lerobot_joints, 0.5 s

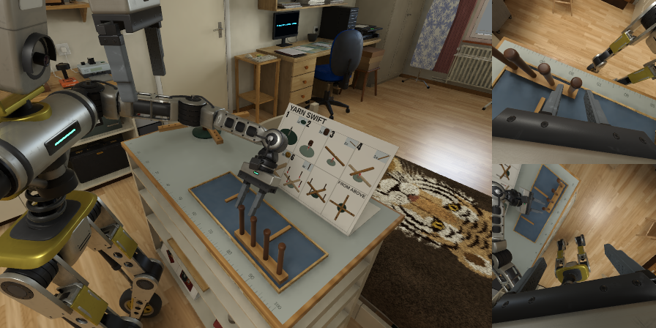R joints 152 16 -116 63 -35 114 -136, 386 -115 531, 0 0 -100, 0 -100 0, 110. L joints 80 13 -84 42 -63 91 81, 525 51 113, -36 -48 -80, -80 60 0, 40. Torso joints 422. Base. Camera 574 -520 661, -7 82 -57, 100 8 0
{"right_j1.pos": 152.0, "right_j2.pos": 16.0, "right_j3.pos": -115.9, "right_j4.pos": 62.7, "right_j5.pos": -35.3, "right_j6.pos": 113.7, "right_j7.pos": -135.6, "right_grip.pos": 100, "left_j1.pos": 79.8, "left_j2.pos": 13.3, "left_j3.pos": -83.6, "left_j4.pos": 42.3, "left_j5.pos": -63.0, "left_j6.pos": 91.3, "left_j7.pos": 80.6, "left_grip.pos": 37, "t1.pos": 422.3, "forward.pos": 0.0, "left.pos": 0.0, "turn_left.pos": 0.0}

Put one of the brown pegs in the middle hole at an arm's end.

{"right_j1.pos": 152.0, "right_j2.pos": 16.0, "right_j3.pos": -115.9, "right_j4.pos": 62.5, "right_j5.pos": -35.3, "right_j6.pos": 113.8, "right_j7.pos": -135.6, "right_grip.pos": 100, "left_j1.pos": 75.9, "left_j2.pos": 13.1, "left_j3.pos": -84.6, "left_j4.pos": 46.7, "left_j5.pos": -64.3, "left_j6.pos": 85.5, "left_j7.pos": 83.0, "left_grip.pos": 37, "t1.pos": 421.5, "forward.pos": 0.0, "left.pos": 0.0, "turn_left.pos": 0.0}
